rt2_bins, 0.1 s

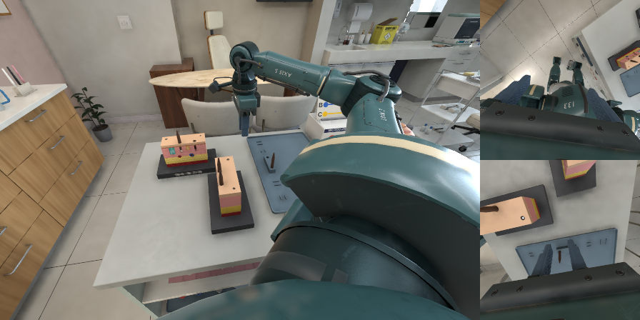R 399 -490 1063, 0 0 -100, 75 -66 0, 30. L 257 131 1387, 0 0 -100, 0 -100 0, 110. Base. Head -52 40. Camera 82 -67 1378, 47 -60 -64, -79 -62 0

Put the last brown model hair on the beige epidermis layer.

0 118 122 124 128 128 128 184 128 128 128 128 128 128 0 128 128 128 128 128
